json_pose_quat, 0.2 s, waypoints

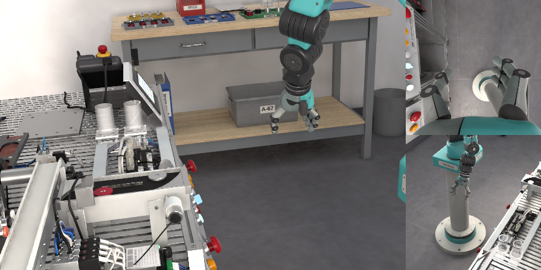R 266 -367 886, -5 -43 -90, -100 -5 8, 71, tips 0 -47 122, 19 39 123, 0 39 123, -19 39 123. Camera 628 811 1345, -11 -93 -36, -99 14 -7
{"arm": {"position": [0.266, -0.367, 0.886], "rotation": [0.180, 0.713, -0.664, 0.134], "gripper": 0.071, "thumb": [0.000, -0.047, 0.122], "index": [0.019, 0.039, 0.123], "middle": [0.000, 0.039, 0.123], "ring": [-0.019, 0.039, 0.123]}}

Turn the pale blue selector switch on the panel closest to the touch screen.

{"arm": {"position": [0.292, -0.364, 0.856], "rotation": [0.131, 0.756, -0.627, 0.134], "gripper": 0.054, "thumb": [0.000, -0.039, 0.121], "index": [0.019, 0.028, 0.123], "middle": [0.000, 0.028, 0.123], "ring": [-0.019, 0.028, 0.123]}}
